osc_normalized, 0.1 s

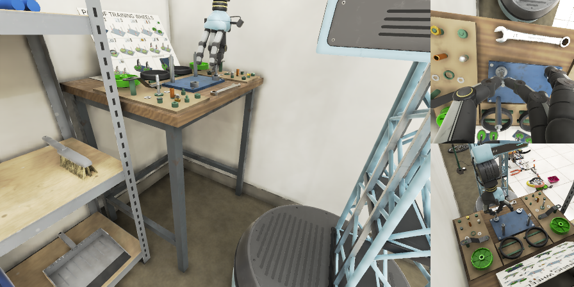R 591 -252 899, 0 5 -100, 0 100 5, 3, tips 0 -14 176, 30 95 176, 0 13 178, -30 95 177. Base. Camera 146 586 1012, 40 -78 -49, -88 -48 3

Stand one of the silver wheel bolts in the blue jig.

[0.004, -0.003, -0.008, 0.000, 0.000, 0.000, 1.00, 0.000, 0.000, 0.000, 0.000, 0.000, 0.000, 0.000, 0.000, 0.000, 0.000, 0.000, 0.000, 0.000, 0.000, 0.000]
